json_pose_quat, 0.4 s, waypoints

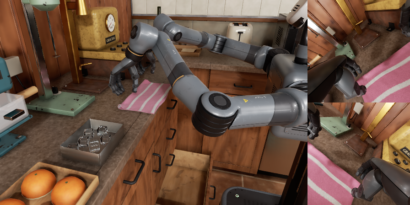R 654 -56 972, -15 -1 -99, 99 1 -15, 36, tips 16 21 124, 26 73 125, 6 73 125, -15 73 121. L 657 163 969, -15 0 -99, -99 0 15, 37, tips 17 -20 123, 26 -74 125, 6 -73 124, -15 -74 121. Camera 328 882 1301, 27 -85 -44, -96 -29 -1
{"right": {"position": [0.654, -0.056, 0.972], "rotation": [0.051, -0.701, -0.710, 0.055], "gripper": 0.036, "thumb": [0.016, 0.021, 0.124], "index": [0.026, 0.073, 0.125], "middle": [0.006, 0.073, 0.125], "ring": [-0.015, 0.073, 0.121]}, "left": {"position": [0.657, 0.163, 0.969], "rotation": [0.052, 0.707, -0.704, -0.051], "gripper": 0.037, "thumb": [0.017, -0.020, 0.123], "index": [0.026, -0.074, 0.125], "middle": [0.006, -0.073, 0.124], "ring": [-0.015, -0.074, 0.121]}}

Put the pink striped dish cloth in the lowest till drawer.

{"right": {"position": [0.632, -0.056, 0.995], "rotation": [0.011, -0.703, -0.711, 0.013], "gripper": 0.042, "thumb": [0.016, 0.018, 0.124], "index": [0.026, 0.076, 0.125], "middle": [0.006, 0.076, 0.125], "ring": [-0.015, 0.076, 0.121]}, "left": {"position": [0.636, 0.164, 0.992], "rotation": [0.014, 0.708, -0.706, -0.010], "gripper": 0.042, "thumb": [0.017, -0.017, 0.123], "index": [0.026, -0.076, 0.125], "middle": [0.006, -0.076, 0.124], "ring": [-0.015, -0.076, 0.121]}}
